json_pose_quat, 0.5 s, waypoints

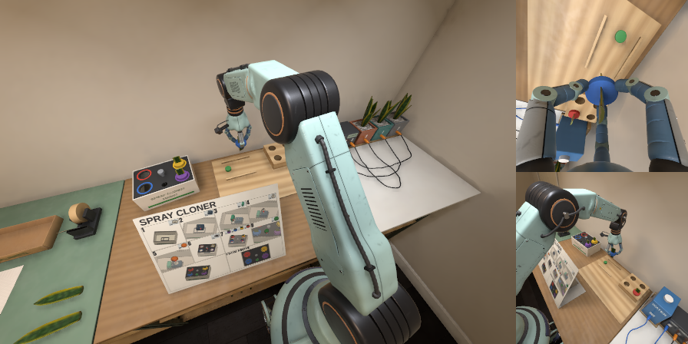R 628 72 214, 7 -6 -100, 99 -7 7, 42, tips 0 -30 146, 25 14 146, -25 14 146. Base. Head -18 50. Camera 41 183 709, 61 -20 -77, -31 -95 0
{"arm": {"position": [0.628, 0.072, 0.214], "rotation": [0.047, 0.730, 0.682, 0.004], "gripper": 0.042, "thumb": [0.000, -0.030, 0.146], "index": [0.025, 0.014, 0.146], "middle": [-0.025, 0.014, 0.146]}, "base": [0.000, 0.000, 0.000], "head": [-0.316, 0.873]}

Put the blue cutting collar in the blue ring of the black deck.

{"arm": {"position": [0.628, 0.074, 0.214], "rotation": [0.048, 0.733, 0.679, 0.003], "gripper": 0.027, "thumb": [0.000, -0.018, 0.142], "index": [0.011, 0.006, 0.140], "middle": [-0.010, 0.005, 0.140]}, "base": [-0.002, 0.067, 0.000], "head": [-0.313, 0.872]}
